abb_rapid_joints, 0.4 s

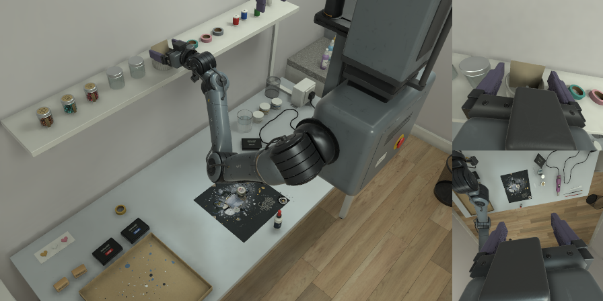R joints 164 -1 -145 77 -84 82 130, 445 -129 866, 0 0 -100, 0 -100 0, 94. L joints 42 1 -34 89 32 -50 3, 750 75 650, 99 0 -16, 0 -100 0, 94. Torso joints 728. Base. Camera -296 853 1464, 47 -51 -72, -72 -70 2
T_ROB_R: MoveAbsJ [164.2,-0.7,-145.4,77.4,-83.7,81.6,130.1], vmax, fine, tool0;
T_ROB_R: g_MoveTo 94.0;
T_ROB_L: MoveAbsJ [41.9,1.1,-33.9,89.1,31.7,-50.4,2.7], vmax, fine, tool0;
T_ROB_L: g_MoveTo 93.5;
Set_torso [728.1];
Set_base [0.0,0.0,0.0];

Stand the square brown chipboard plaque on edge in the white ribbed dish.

T_ROB_R: MoveAbsJ [164.2,-0.8,-145.5,77.3,-83.7,81.7,130.0], vmax, fine, tool0;
T_ROB_L: MoveAbsJ [39.2,6.7,-42.7,104.0,47.6,-58.8,-5.5], vmax, fine, tool0;
T_ROB_L: g_MoveTo 94.0;
Set_base [0.0,0.1,0.0];
